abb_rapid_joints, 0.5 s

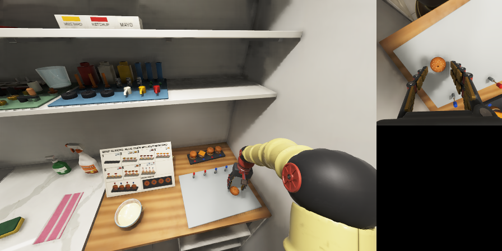R joints 15 -4 36 105 1 44 0, 470 -118 73, 0 1 -100, 28 96 1, 66. Torso joints 198. Base. Camera 62 187 807, 82 -3 -57, -4 -100 0
MoveAbsJ [15.5,-4.3,35.9,104.5,0.9,43.6,-0.1], vmax, fine, tool0;
g_MoveTo 66.0;
Set_torso [197.8];
Set_base [0.0,0.0,0.0];

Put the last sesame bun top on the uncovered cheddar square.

MoveAbsJ [15.6,-3.4,37.0,104.8,0.1,41.4,0.3], vmax, fine, tool0;
Set_base [0.0,-0.1,0.0];
